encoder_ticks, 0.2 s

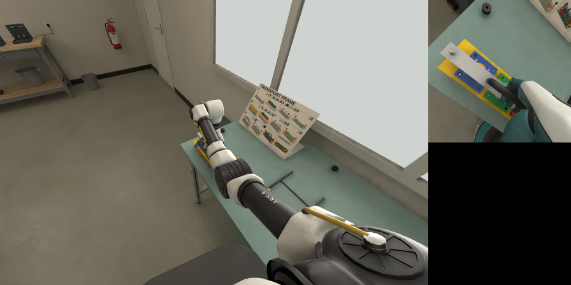R joints 50 0 52 1 -102 79, 594 -201 967, -13 61 -78, 15 -77 -62, 87, tips 16 -20 120, 23 80 105, 5 84 111, -13 79 106, -37 113 95. Torso joints 453. Base. Head -22 45. Camera 68 -34 1558, 65 -26 -71, -37 -93 0
2617,2044,2638,2058,884,2948,87,16,-20,120,23,80,105,5,84,111,-13,79,106,-37,113,95,453,0,0,2048,1798,2560

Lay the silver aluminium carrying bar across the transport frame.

2618,2044,2655,2058,865,2948,88,15,-20,120,23,80,105,5,85,111,-13,79,106,-37,113,95,453,0,0,2048,1799,2560
